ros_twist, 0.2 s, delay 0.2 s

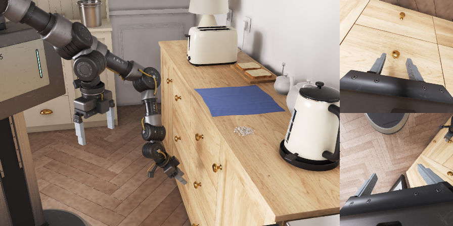R 456 12 960, 0 0 -100, 0 100 0, 110. L 459 496 505, 46 45 -77, -70 71 0, 55. Camera 1155 -630 1462, -51 75 -43, 83 56 0

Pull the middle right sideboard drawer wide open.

right_twist: {linear: {x: 0.000, y: 0.003, z: 0.001}, angular: {x: 0.00, y: 0.00, z: 0.00}}
right_gripper: {position: 0.110}
left_twist: {linear: {x: -0.001, y: 0.001, z: 0.003}, angular: {x: 0.00, y: 0.00, z: 0.00}}
left_gripper: {position: 0.055}
